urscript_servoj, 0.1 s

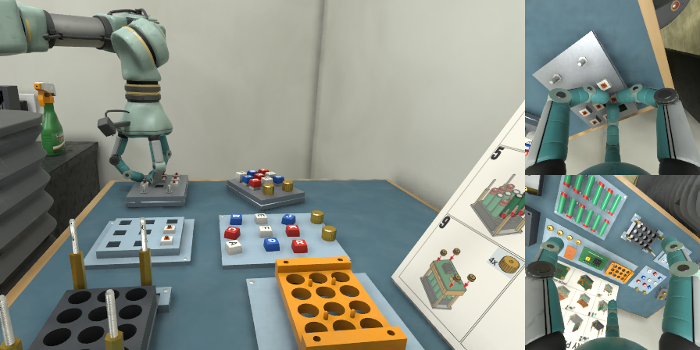R joints 122 53 -90 104 -119 141 91, 419 -292 1076, 0 0 -100, 0 100 0, 142, tips 0 -82 147, 71 41 147, -71 41 147. L joints 97 52 -103 138 -124 98 -124, 342 216 821, 0 0 -100, -100 0 0, 13, tips 0 15 132, 12 -7 132, -13 -7 133. Torso joints 255. Camera 456 -429 1025, 15 95 -28, 99 -15 4
servoj([2.1288, 0.9227, -1.5701, 1.8161, -2.0725, 2.4594, 1.5886]) # right
rq_move(0) # right
set_thumb([0.000, -0.082, 0.147]) # right
set_index([0.071, 0.041, 0.147]) # right
set_middle([-0.071, 0.041, 0.147]) # right
servoj([1.6879, 0.9088, -1.8057, 2.4071, -2.1556, 1.7094, -2.1656]) # left
rq_move(232) # left
set_thumb([0.000, 0.015, 0.132]) # left
set_index([0.012, -0.007, 0.132]) # left
set_middle([-0.013, -0.007, 0.133]) # left
set_torso([0.255])

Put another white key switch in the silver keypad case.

servoj([1.6916, 0.9105, -1.8024, 2.4073, -2.1483, 1.7089, -2.1715]) # left
rq_move(255) # left
set_thumb([0.000, 0.016, 0.132]) # left
set_index([0.011, -0.007, 0.132]) # left
set_middle([-0.012, -0.007, 0.133]) # left
